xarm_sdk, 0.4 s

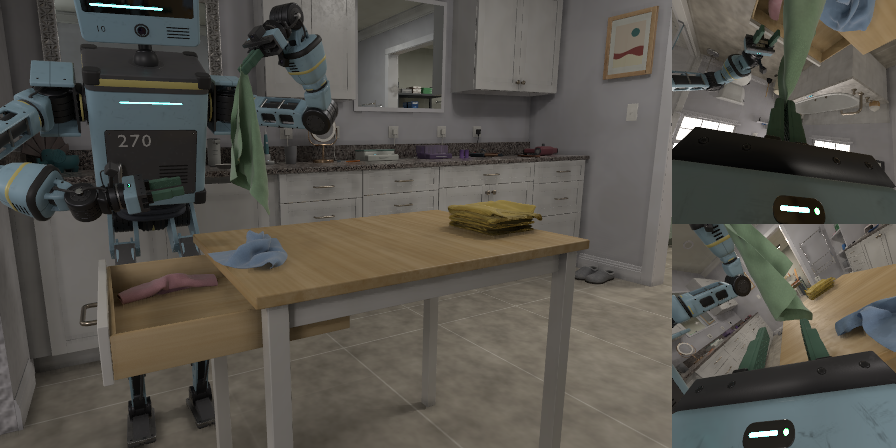R 455 14 910, 8 99 13, 93 -2 -38, 44. L 460 197 1198, 24 -66 -71, 94 35 -1, 3. Base. Camera 1630 -150 1017, -87 45 -18, 46 89 -1
right.set_servo_cartesian([455.0, 13.5, 910.1, -70.3, -66.5, -22.5])
right.set_gripper_position(341)
left.set_servo_cartesian([459.9, 197.4, 1198.4, -179.5, 45.0, 110.8])
left.set_gripper_position(23)
base.move(0.0, 0.0, 0.0)

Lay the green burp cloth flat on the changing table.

right.set_servo_cartesian([459.5, 23.2, 913.9, -44.9, -75.7, -45.3])
left.set_servo_cartesian([460.1, 197.2, 1198.2, -203.7, 39.2, 75.1])
left.set_gripper_position(44)
base.move(0.0, 0.1, 0.0)
